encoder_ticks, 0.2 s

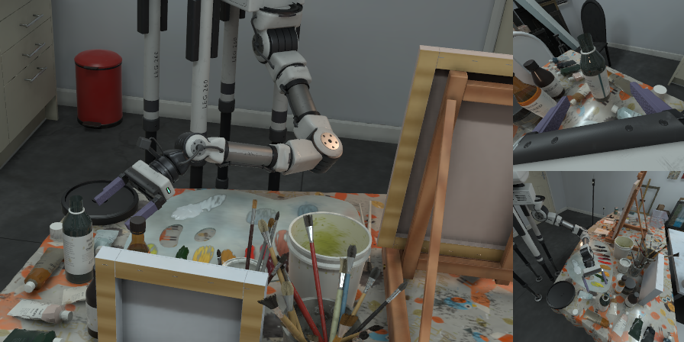R joints 9 59 81 102 143 44 -27, 491 -634 879, 5 -90 -43, -100 -6 0, 110. Torso joints 600. Camera 1645 -1257 1697, -66 58 -48, 63 78 8
2153,2724,2964,3213,3679,2545,1746,110,600

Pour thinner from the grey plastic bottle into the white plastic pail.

2160,2717,2966,3198,3686,2534,1748,110,600
